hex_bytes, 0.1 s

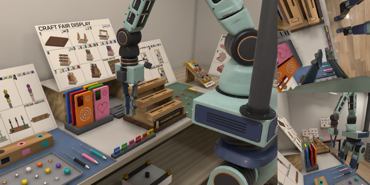R -34 439 1010, 0 100 1, 73 0 -68, 14. Base. Camera 575, 0 34 94, 100 0 0

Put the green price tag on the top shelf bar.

75085D88A800800800E6A800800800
